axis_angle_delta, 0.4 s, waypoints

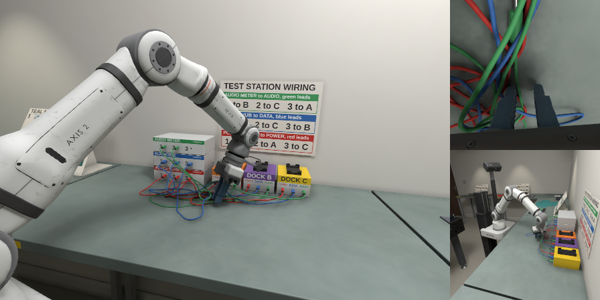R 592 -123 24, -25 29 -92, -76 -65 0, 21. Base. Camera -42 -416 324, 90 39 -20, 40 -92 4

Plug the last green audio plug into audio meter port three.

position: 0.0 0.0 -0.7
base: 0.0 0.0 0.0
